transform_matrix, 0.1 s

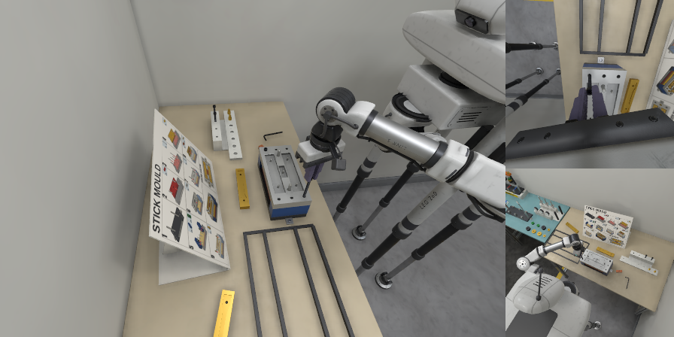R 549 93 1053, 0 0 -100, 97 25 0, 11. Base. Camera 813 497 1564, -16 -65 -74, -98 18 5
matrix: -0.247 0.969 0.001 0.549 0.969 0.247 0.002 0.093 0.002 0.002 -1.000 1.053; gripper: 0.011
base: 0.000 0.000 0.000

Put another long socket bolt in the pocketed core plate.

matrix: -0.248 0.969 0.002 0.549 0.969 0.248 0.002 0.093 0.001 0.003 -1.000 1.048; gripper: 0.000
